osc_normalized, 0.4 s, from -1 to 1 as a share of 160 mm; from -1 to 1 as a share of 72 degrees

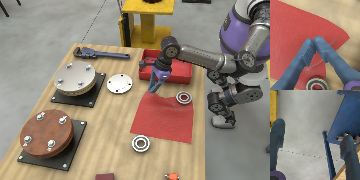R 445 6 201, 0 0 -100, 0 100 0, 100. L 542 681 94, 29 26 -92, 50 -86 -9, 0. Camera 455 1271 809, 17 -62 -77, -98 -20 -6

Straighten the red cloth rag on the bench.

[0.000, 0.000, 0.000, 0.000, 0.000, 0.000, -1.00, 0.068, -0.286, -0.376, -0.047, 0.048, -0.045, 1.00]
